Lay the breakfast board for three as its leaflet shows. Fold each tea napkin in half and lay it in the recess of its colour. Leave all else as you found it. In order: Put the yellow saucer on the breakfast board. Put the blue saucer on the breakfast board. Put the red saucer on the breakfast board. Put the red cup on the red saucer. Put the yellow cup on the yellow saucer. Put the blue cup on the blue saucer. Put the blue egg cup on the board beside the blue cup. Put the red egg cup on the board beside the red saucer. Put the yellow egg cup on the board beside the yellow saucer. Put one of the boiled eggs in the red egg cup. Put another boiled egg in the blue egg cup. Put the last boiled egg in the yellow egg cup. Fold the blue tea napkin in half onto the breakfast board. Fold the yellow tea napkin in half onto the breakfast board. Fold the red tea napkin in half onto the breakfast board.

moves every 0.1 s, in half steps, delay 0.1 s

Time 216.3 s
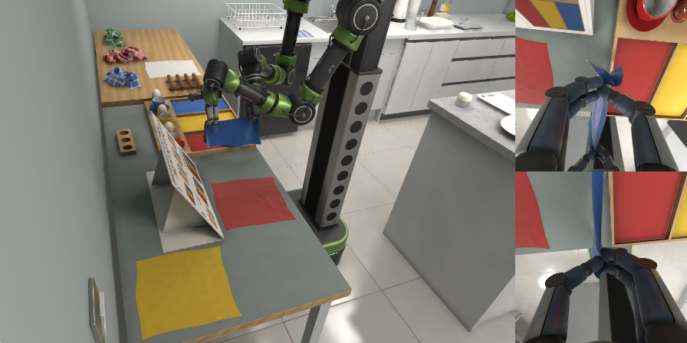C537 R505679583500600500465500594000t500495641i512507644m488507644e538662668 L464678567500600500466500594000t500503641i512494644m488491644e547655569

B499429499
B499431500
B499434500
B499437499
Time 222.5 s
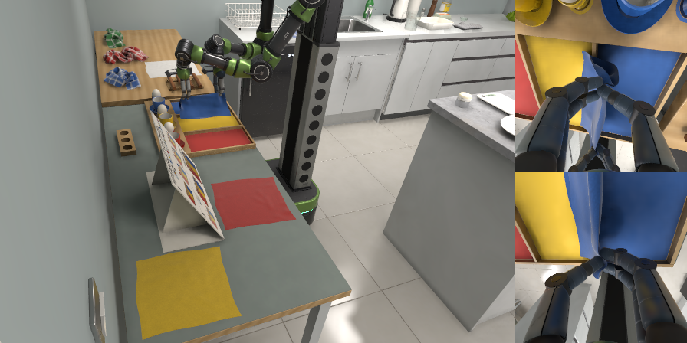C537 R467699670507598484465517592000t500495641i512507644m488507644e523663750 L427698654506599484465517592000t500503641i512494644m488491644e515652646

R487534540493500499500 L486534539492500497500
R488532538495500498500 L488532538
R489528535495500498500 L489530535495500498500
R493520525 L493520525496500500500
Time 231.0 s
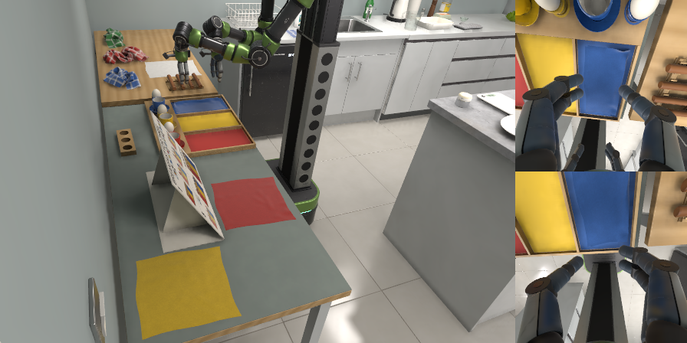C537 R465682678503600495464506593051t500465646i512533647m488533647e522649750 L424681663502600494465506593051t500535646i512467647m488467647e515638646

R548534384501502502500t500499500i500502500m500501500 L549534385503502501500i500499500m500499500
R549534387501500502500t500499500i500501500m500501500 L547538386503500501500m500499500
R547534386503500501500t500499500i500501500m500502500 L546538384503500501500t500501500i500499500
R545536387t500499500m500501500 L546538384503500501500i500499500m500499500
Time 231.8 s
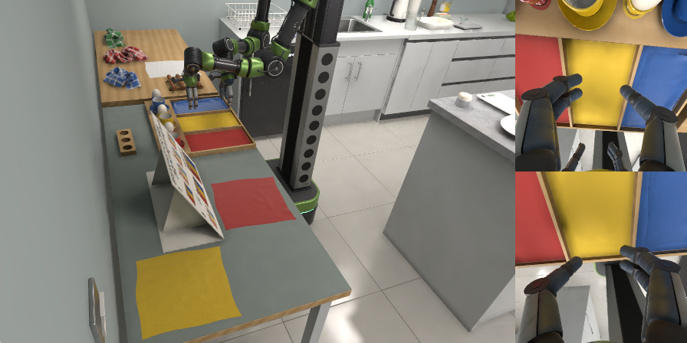C537 R479694640501600500465501594054t500464646i512535647m488535647e512648733 L439693625500600499466501594055t500537646i512465647m488465647e527643635

R526516439 L527518442502500499500
R516508467 L515510470
hold
hold
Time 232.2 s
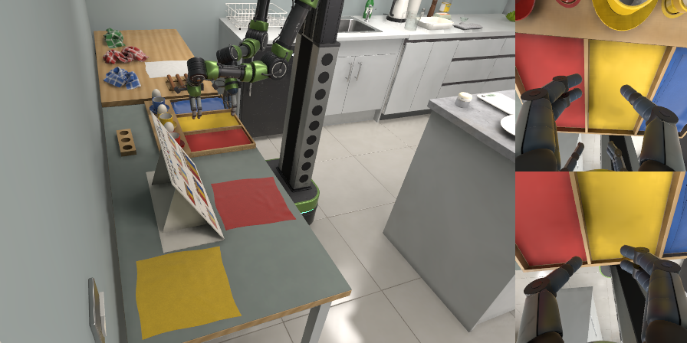C537 R483698628500600501465499594055t500464646i512535647m488536647e510645724 L444697613500600500466500594055t500537646i512465647m488465647e529643632

R502500504
hold
hold
hold
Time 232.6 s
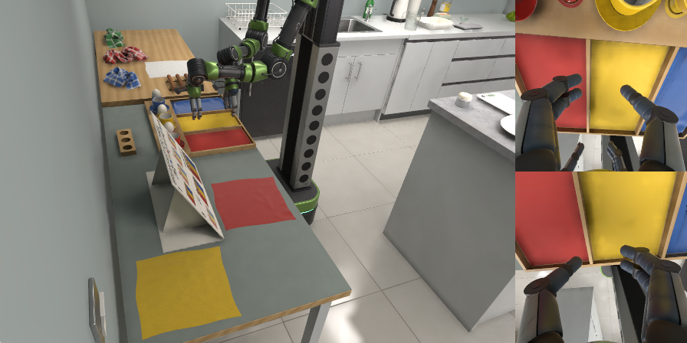C537 R484698628500600500465500594055t500464646i512535647m488536647e510645724 L444697613501600500466500594055t500537646i512465647m488465647e529643632

hold
R500498504 L502496504
hold
hold
hold
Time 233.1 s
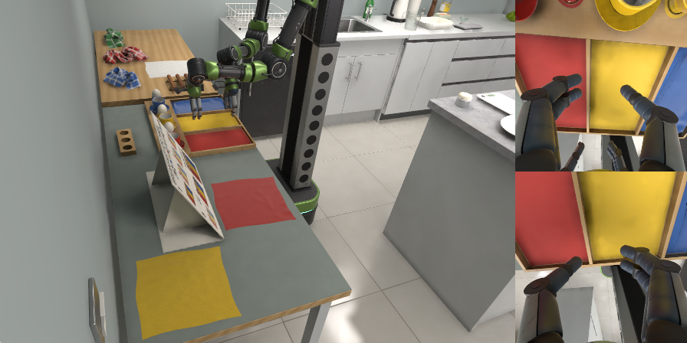C537 R483698628500600500465500594055t500464646i512535647m488536647e510646724 L444697613501600500466500594055t500537646i512465647m488465647e529643632

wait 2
B500504500
B500510500
B500516500
L503500497 B500521500
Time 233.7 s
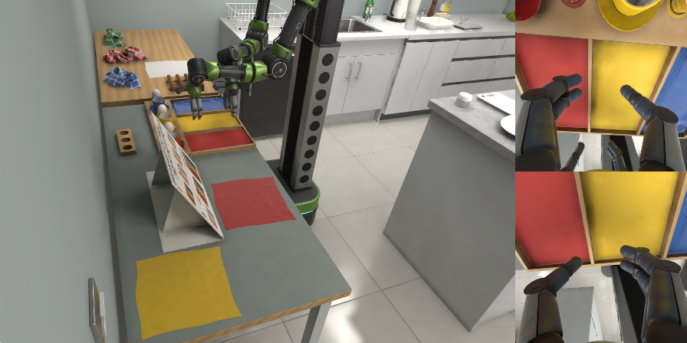C537 R484698625500600500465500594055t500464646i512535647m488536647e512646721 L445697610501600500466501594055t500537646i512465647m488465647e530643629

B500526500
B500531500
B500536501
B500540501
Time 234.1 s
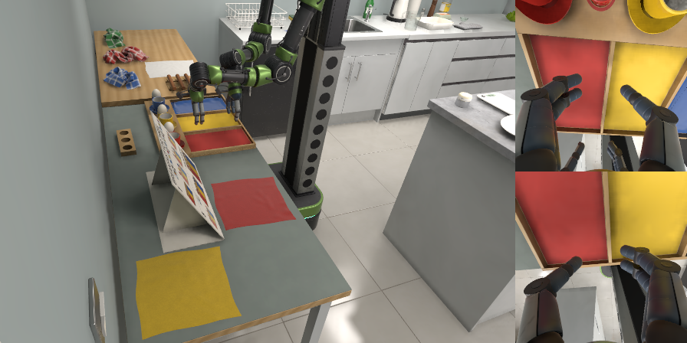C537 R489698613500600500465500594055t500464646i512535647m488536647e516646709 L449697598501600500466500594055t500537646i512465647m488465647e534643617

B500544500
B500549500
B500553501
B500556501
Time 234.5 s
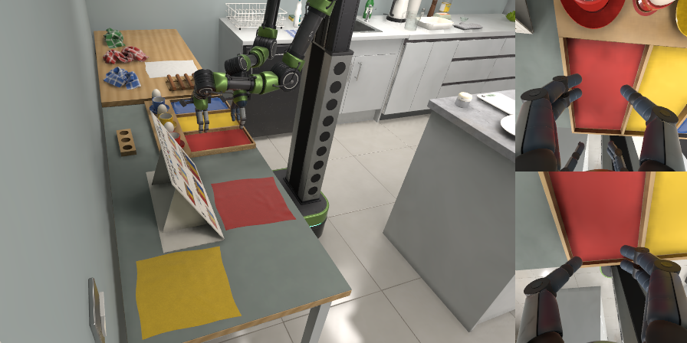C537 R495698597500600500465500594055t500464646i512535647m488536647e521646696 L455697582501600500466500594055t500537646i512465647m488465647e539643604

B500559500
B500563500
B500565501
B500567501
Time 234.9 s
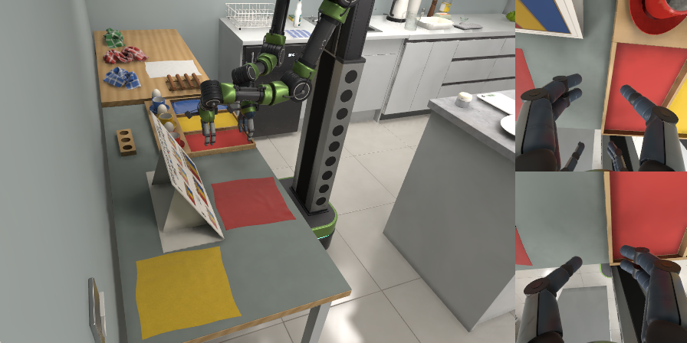C537 R505698571500600500465500594055t500464646i512535647m488536647e531646667 L465697555501600500466500594055t500537646i512465647m488465647e550643574

B500569501
B500571500
B500571500
B500572501
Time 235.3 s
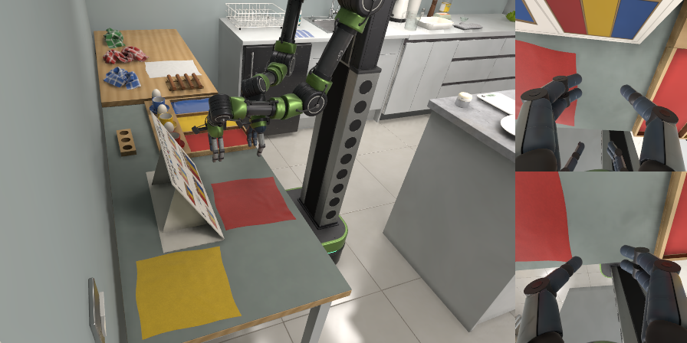C537 R514698547500600500465500594055t500464646i512535647m488536647e539646647 L474697531501600500466500594055t500537646i512465647m488465647e558643554

B500572501
B500572501
B500571500
B500570501
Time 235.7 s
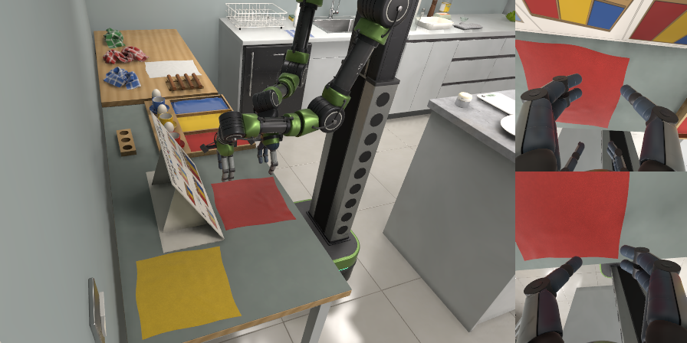C537 R526698515500600500465500594055t500464646i512535647m488536647e552646612 L486697500501600500466500594055t500537646i512465647m488465647e571643519

B500569501
B500567501
B500564500
B500562500
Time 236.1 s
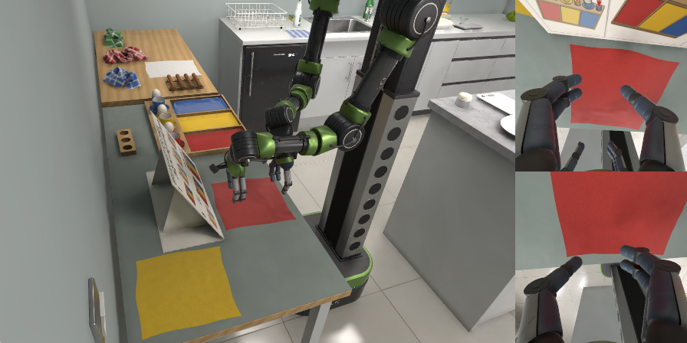C537 R536698489500600500464500593055t500464646i512535647m488536647e562646586 L496697473500600500465500594055t500537646i512465647m488465647e581643493

B500559500
B500556501
B500552501
B500548501
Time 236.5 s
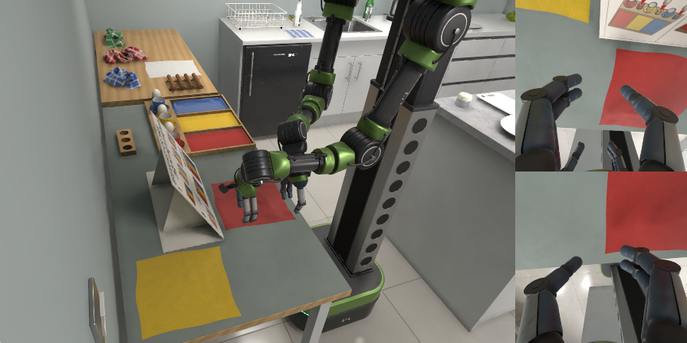C537 R543698469500600500464500593055t500464646i512535647m488536647e568646569 L504697454501600500465500594055t500537646i512465647m488465647e587643476

B500544500
B500539500
B500535500
B499530500
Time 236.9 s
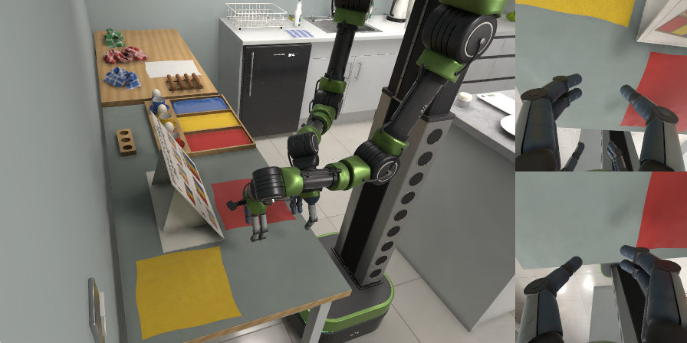C537 R550698451500600500464500593055t500464646i512535647m488536647e576646548 L511697435500600500465500594055t500537646i512465647m488465647e595643456

B499525500
B500520500
B501514501
B500509500
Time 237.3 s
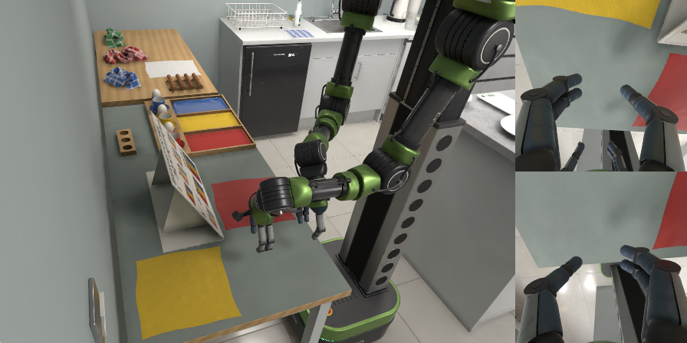C537 R553698443500600500464500593055t500464646i512535647m488536647e579646540 L514697427500600500465500594055t500537646i512465647m488465647e599643447

B500504500
B505501500
B515500500
B526501500
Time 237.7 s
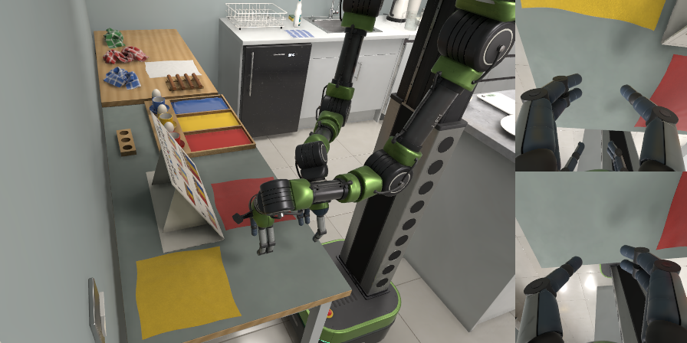C537 R552697442500600500464500593055t500464646i512535647m488536647e577646538 L513696426500600500465500594055t500537646i512465647m488465647e597643446

L495502498500500500500 B536502500
B545502500
B551502500
B555502500
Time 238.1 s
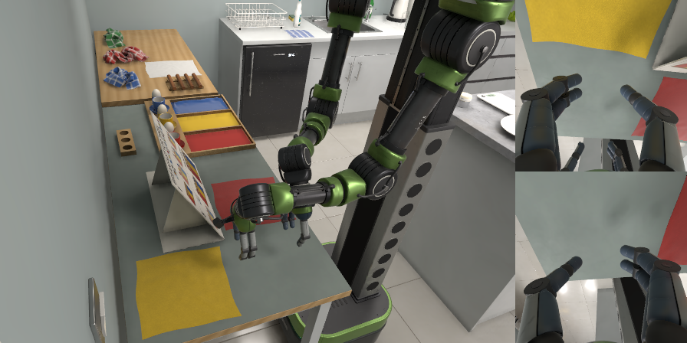C537 R535698434500600500464500593055t500464646i512535647m488536647e561645531 L496697418500600500465500594055t500537646i512465647m488465647e581643439

B556503500
B555503500
L503498503 B551502500
B545502500
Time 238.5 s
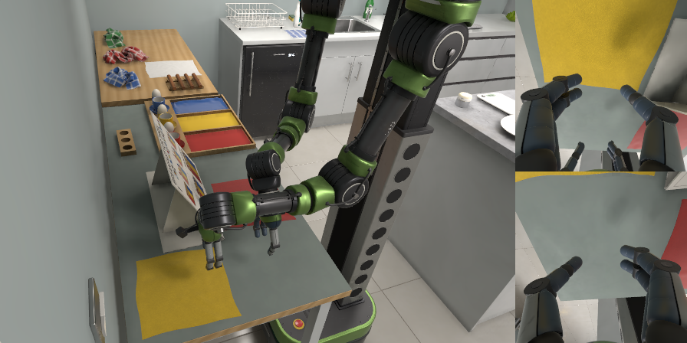C537 R514698425500600500464500593055t500464646i512535647m488536647e541646522 L475697410500600500465500594055t500537646i512465647m488465647e560644430

B538502500
B529501500
B518500500
hold
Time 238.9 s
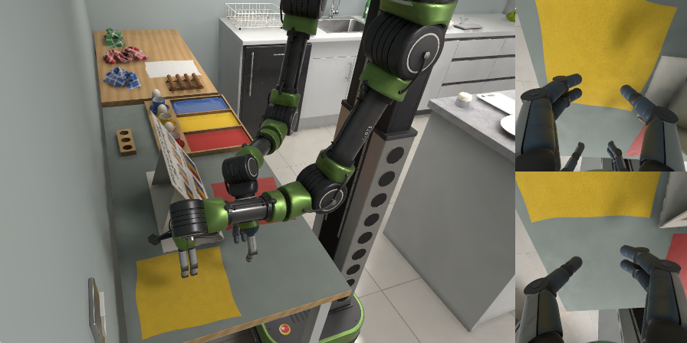C537 R503698420500600500464500593055t500464646i512535647m488536647e529646517 L463697404501600500465500594055t500537646i512465647m488465647e549644425

hold
hold
hold
hold
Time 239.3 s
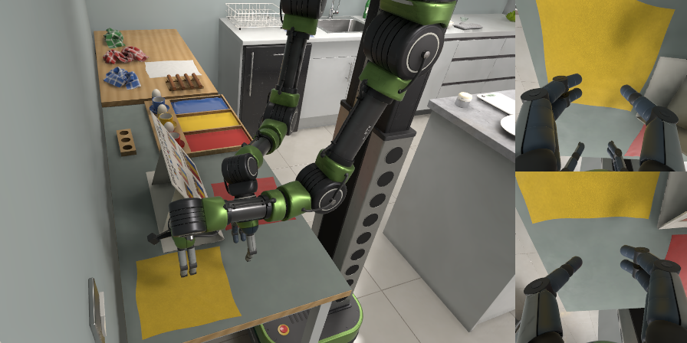C537 R504697420500600500464500593055t500464646i512535647m488536647e529646517 L465696405500600500465500594055t500537646i512465647m488465647e549644425

hold
hold
hold
hold
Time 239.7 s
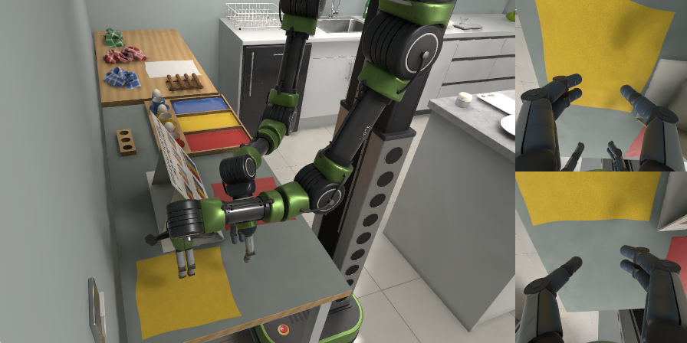C537 R503698420500600500464500593055t500464646i512535647m488536647e529646517 L463697405500600500465500594055t500537646i512465647m488465647e548644425

R496502500 L496502500
R486510493500502500500 L482510495500502500500
R468522481500506500500 L462524488500506500500
R454532474500508500500 L447534484500508500500
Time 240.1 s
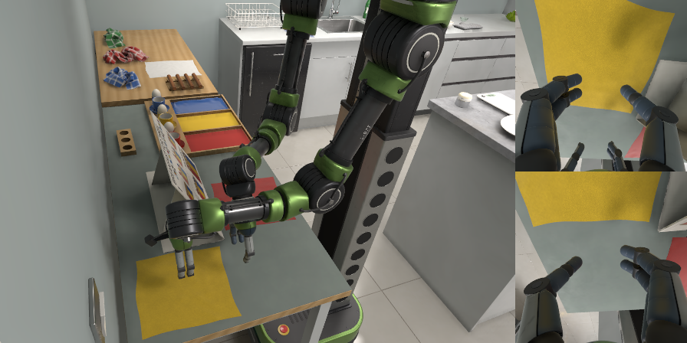C537 R501699419500600500465500594055t500464646i512535647m488536647e528645515 L461698404500600500466500594055t500537646i512465647m488465647e546642423

R444540465500510500500 L437540479500510500500
R441544464500510500500 L432542479500510500500
R444544465498510501500 L435544480498510501500
R451544471498508501500 L442544481499508503500
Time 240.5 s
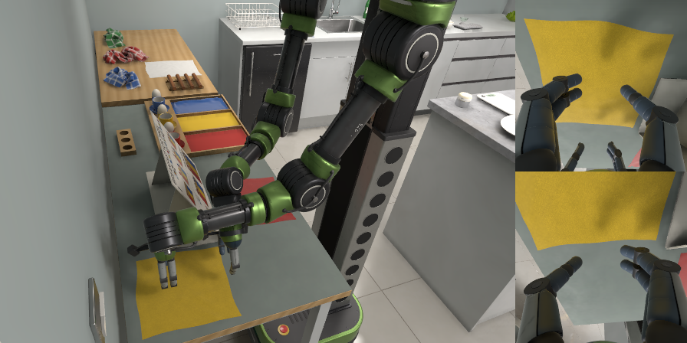C537 R491706413501600501470499596055t500464646i512535647m488536647e523642507 L450706400501600500472500596055t500537646i512465647m488465647e533636418

R463542479498506501500 L457544486499506503500
R475540487 L472540490
R487536495 L487536495
R495532498 L495530498
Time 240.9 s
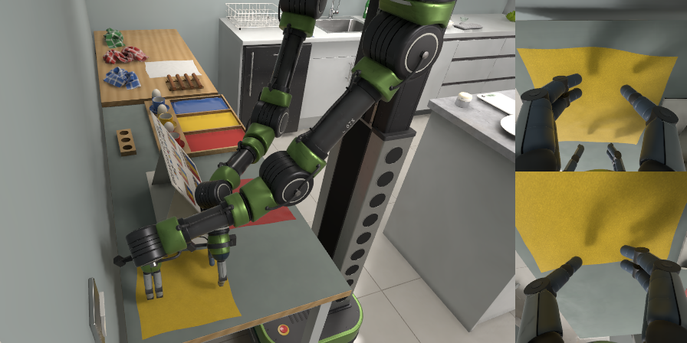C537 R486713410501600500473500596055t500464646i512535647m488536647e519639502 L444713398500600500474500597055t500537646i512465647m488465647e524628414

R498526501 L500524500
R498520501 L500516500
R498512501 L501510502
L499504503
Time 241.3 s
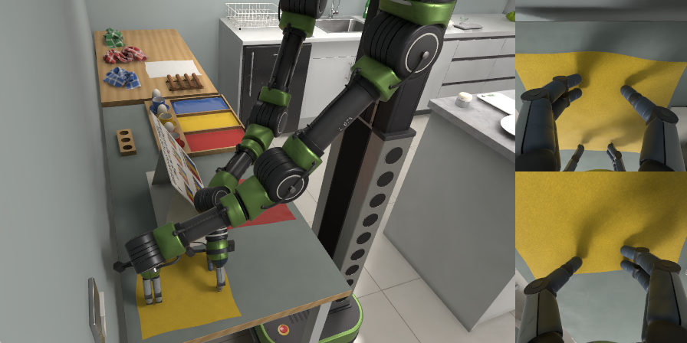C537 R486718409500600500473500596055t500464646i512535647m488536647e518638501 L444717397500600500474500597055t500537646i512465647m488465647e521626413

R501502502
hold
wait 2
R501502502i500501500 L501500502
Ri500499500 L503502501t500499500
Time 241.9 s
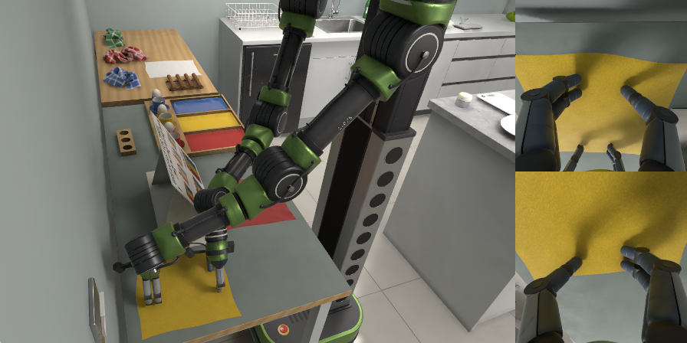C537 R485718409500600500473500596055t500464646i512536647m488536647e518637500 L444717398500600500474500597055t500537646i512465647m488465647e520625413

Rt500505499i500496499m500496499 Lt500496499i500503500m500503500
Rt500509498i500493499m500493499 Lt500498500i500502500m500502500
Rt500512498i500491499m500491499 Lt500496499i500503499m500503499
Rt500512498i500489499m500490499 Lt500492499i500506499m500507499
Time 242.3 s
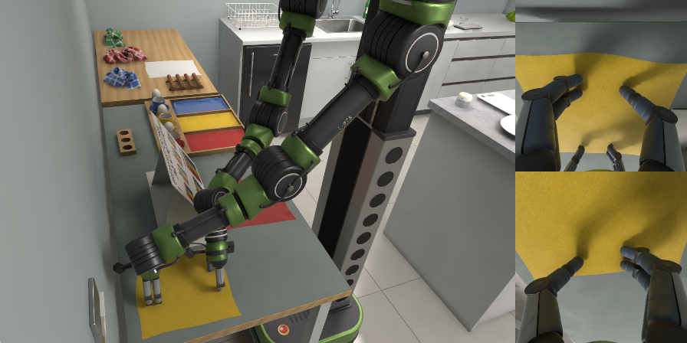C537 R485718409500600500473500596047t500469644i512533646m488533646e518637500 L444718397500600500474500597052t500535646i512466647m488465647e520625412

R503502501t500496502i500500501m500499501 Lt500487497i500510498m500511498
Lt500487497i500511498m500511498
Rt500494502i500502501m500501501 Lt500490498i500509499m500509499
Lt500507503i500496502m500496502
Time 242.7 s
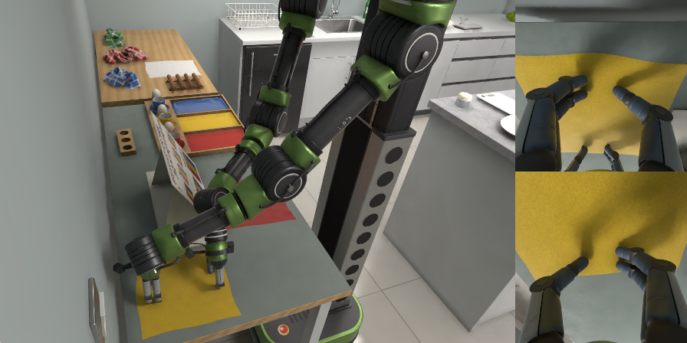C537 R485718409500600500473500596041t500471645i512529646m488529646e518637500 L444718397500600500474500597028t500522643i512476645m488476645e520625412

Lt500509503
Lt500509502
hold
Ri500501501
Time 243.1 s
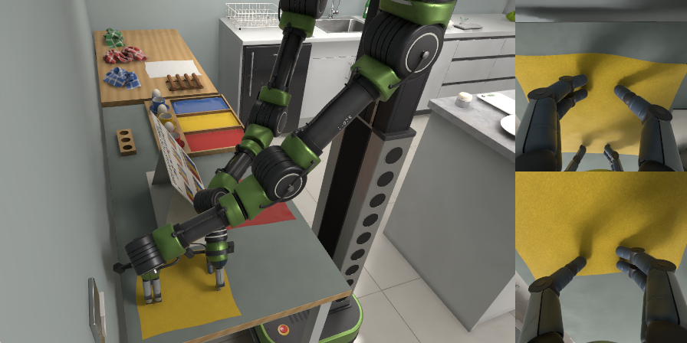C537 R485718409500600500473500596042t500470646i512529646m488529646e518637500 L444718397500600500474500597040t500529645i512472647m488473647e520625412

Rt500502500i500498501m500497501 Lt500499500i500501500m500500499
Rt500506499i500496500m500496500 Lt500496499i500503499m500503499
Rt500512497i500492498m500492498 Lt500498500i500501500m500501500
Rt500513496i500489497m500489497 Lt500497499i500503499m500503500
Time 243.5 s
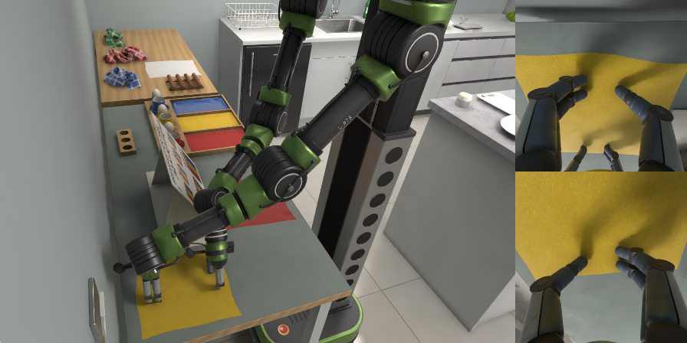C537 R485718409500600500473500596035t500475645i512527646m488528646e518637500 L444718397500600500474500597037t500528645i512474646m488474646e520625412

Rt500507498i500492498m500492498 Lt500494498i500505499m500505499
Rt500492502i500503501m500503501 Lt500492498i500506499m500506499
Ri500507502m500506502 Lt500495500
Ri500508502m500507502 Lt500505502i500496501m500496501
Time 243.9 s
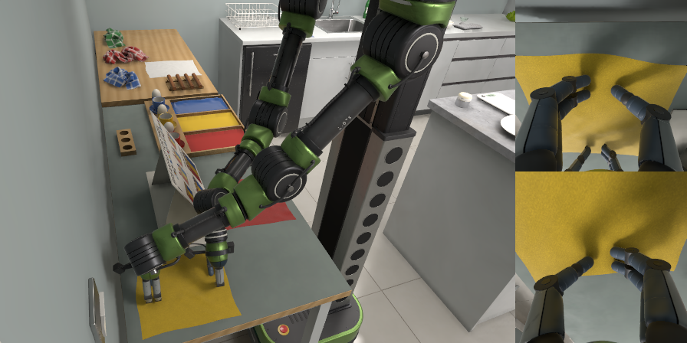C537 R485718409500600500473500596030t500476644i512523645m488523645e518637500 L444718397500600500474500597025t500521643i512478645m488479645e520625412

Rt500499501i500504502m500504502 Lt500504502i500497501m500497501
Rt500504499i500499500m500499500 Lm500497501
Rt500507498i500495499m500496499
Rt500508498i500494499m500494499
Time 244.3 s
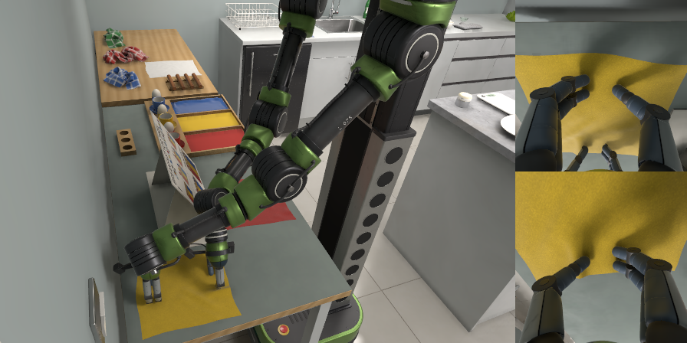C537 R485718409500600500473500596028t500478644i512523646m488523646e518637500 L444718397500600500474500597032t500525645i512475646m488476646e520625412

Rt500499501i500499501m500499501 Lt500499500i500503500m500502500
Rt500501500i500498500m500498500 Lt500495498i500504499m500504499
Rt500506499i500493499m500494499 Lt500489497i500508498m500509498
Rt500497501i500500501m500501501 Lt500485495i500510497m500511497
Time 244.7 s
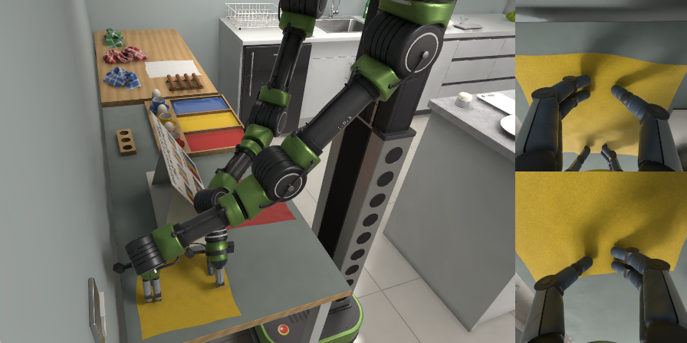C537 R485718409500600500473500596022t500481644i512521646m488521646e518637500 L444718397500600500474500597023t500520644i512479645m488480645e520625412

Rt500498502i500498501m500499501 Lt500491497i500507498m500507498
Rt500499501i500499500 Lt500506503i500498502m500497502
Rt500501501i500498501m500498501 Lt500507505i500497503m500497503
R502502504t500505498i500496499m500496499 Lt500504503i500497502m500497502
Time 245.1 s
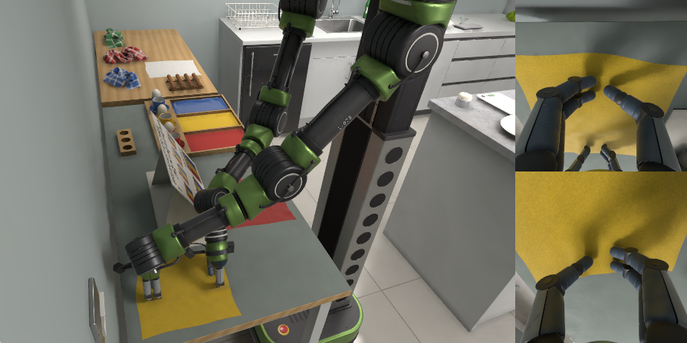C537 R485718409500600500473500596022t500481645i512521646m488520646e518637500 L444718397500600500474500597017t500517644i512483646m488483646e520625412

Rt500513495i500489497m500489497 Lt500501501i500500501m500500501
Rt500518492i500484495m500485495
Rt500513495i500488496m500488496
Rt500490505i500505503m500506503
